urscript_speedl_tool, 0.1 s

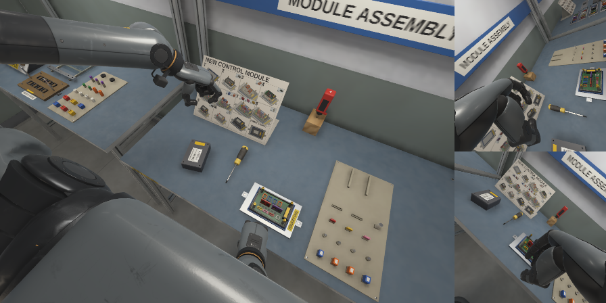R 56 629 116, 0 100 5, 36 -5 93, 19, tips 17 27 125, 25 68 126, 6 58 121, -13 40 66. L -76 425 470, 0 100 0, -93 0 -36, 16, tips 18 -24 108, 26 -69 109, 6 -44 75, -13 -40 67. Base. Head 29 56. Camera 1650, 0 83 56, 100 0 0

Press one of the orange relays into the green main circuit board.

speedl(in_tool([0.000, 0.000, 0.000, 0.00, 0.00, 0.00]), a=5) # right
rq_move(92) # right
set_thumb([0.004, -0.094, -0.016]) # right
set_index([0.010, 0.081, -0.015]) # right
set_middle([0.000, -0.003, -0.130]) # right
set_ring([0.000, 0.000, 0.000]) # right
speedl(in_tool([0.000, 0.000, 0.000, 0.00, 0.00, 0.00]), a=5) # left
rq_move(211) # left
set_thumb([0.000, 0.000, 0.000]) # left
set_index([0.000, 0.000, 0.000]) # left
set_middle([0.000, 0.000, 0.000]) # left
set_ring([0.000, 0.000, 0.000]) # left
set_base([0.000, 0.000, 0.00])
set_head([0.00, 0.00])
